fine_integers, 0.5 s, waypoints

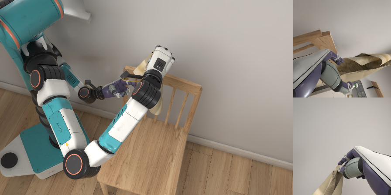R 432 -323 1217, 35 64 -68, 72 28 63, 0, tips 18 48 121, 23 61 122, 6 50 124, -8 29 64, -17 30 57. L 351 -241 891, 35 -81 47, -93 -34 11, 66, tips 16 -7 122, 23 -88 123, 6 -88 123, -9 -31 78, -18 -32 70. Camera 41 -901 2142, 26 41 -88, 88 -48 3
43205,-32329,121736,-14064,-25027,-12469,0,1795,4841,12090,2298,6138,12222,559,4958,12388,-768,2859,6428,-1713,3049,5683,35100,-24140,89050,10737,-6099,16478,6597,1558,-691,12231,2345,-8801,12302,604,-8776,12260,-860,-3135,7818,-1825,-3220,7014

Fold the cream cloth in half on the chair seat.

41382,-28922,121677,-14041,-25023,-12474,0,1775,6375,11285,2201,5514,12058,507,3880,11772,-791,2890,6316,-1663,3051,5755,35113,-24137,89013,10744,-6098,16475,6472,1444,-783,12221,2348,-8742,12296,602,-8741,12285,-882,-3138,7772,-1819,-3241,7073
